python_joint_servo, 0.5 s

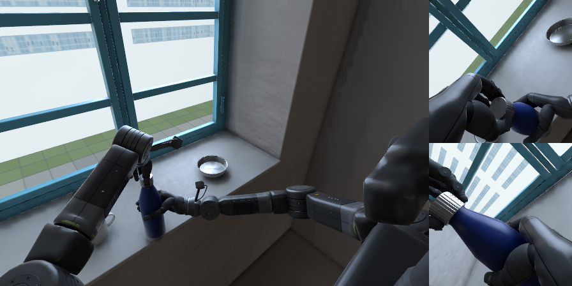R joints 55 22 -74 75 89 7 59, 601 75 139, 11 99 -1, 99 -11 0, 50, tips 16 7 125, 20 74 125, 4 68 125, -13 72 122, -28 93 108. L joints 93 22 -77 78 69 -74 36, 597 49 253, 0 0 -100, -94 34 0, 31, tips 15 -25 124, 20 -72 126, 4 -70 126, -12 -64 122, -27 -66 109. Torso joints 373. Camera 63 248 726, 63 -56 -53, -65 -76 2
right.servo_j([0.962, 0.376, -1.290, 1.302, 1.556, 0.127, 1.030])
right.gripper.move(0.050)
right.move_thumb(0.016, 0.007, 0.125)
right.move_index(0.020, 0.074, 0.125)
right.move_middle(0.004, 0.068, 0.125)
right.move_ring(-0.013, 0.072, 0.122)
right.move_little(-0.028, 0.093, 0.108)
left.servo_j([1.631, 0.390, -1.338, 1.356, 1.197, -1.299, 0.624])
left.gripper.move(0.031)
left.move_thumb(0.015, -0.025, 0.124)
left.move_index(0.020, -0.072, 0.126)
left.move_middle(0.004, -0.070, 0.126)
left.move_ring(-0.012, -0.064, 0.122)
left.move_little(-0.027, -0.066, 0.109)
torso.move(0.373)

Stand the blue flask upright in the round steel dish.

right.servo_j([1.314, 0.338, -1.883, 1.098, 1.001, 0.512, 2.024])
right.gripper.move(0.035)
right.move_thumb(0.012, 0.032, 0.124)
right.move_index(0.021, 0.060, 0.123)
right.move_middle(0.004, 0.063, 0.123)
right.move_ring(-0.012, 0.066, 0.120)
right.move_little(-0.028, 0.091, 0.109)
left.servo_j([1.567, 0.374, -1.214, 1.166, 1.517, -1.256, -0.156])
left.gripper.move(0.016)
left.move_thumb(0.018, -0.058, 0.112)
left.move_index(0.020, -0.051, 0.119)
left.move_middle(0.005, -0.059, 0.122)
